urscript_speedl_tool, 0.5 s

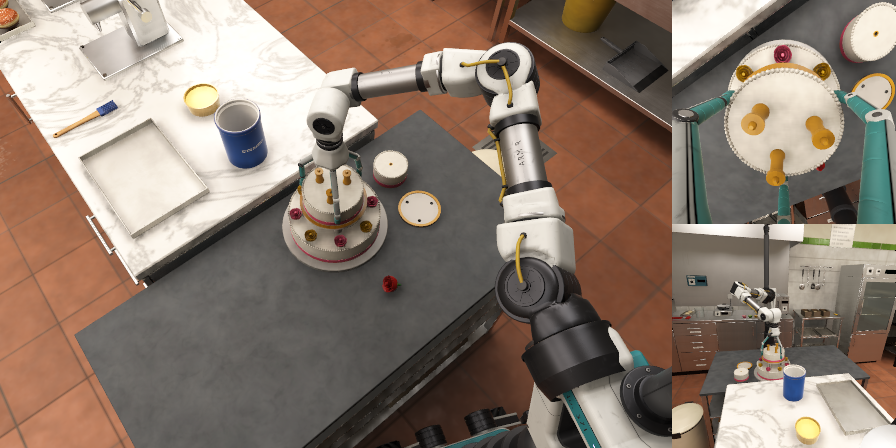R -43 1097 746, 0 100 0, 93 0 -37, 153, tips 0 -83 199, 71 41 200, -72 42 200. Base. Camera 1258, -3 86 51, 100 3 0

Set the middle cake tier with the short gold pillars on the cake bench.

speedl(in_tool([0.000, -0.001, -0.041, 0.00, 0.00, 0.00]), a=5)
rq_move(58)
set_thumb([0.000, 0.041, 0.003])
set_index([-0.050, -0.028, 0.001])
set_middle([0.050, -0.029, 0.001])
set_base([0.000, 0.000, 0.000])
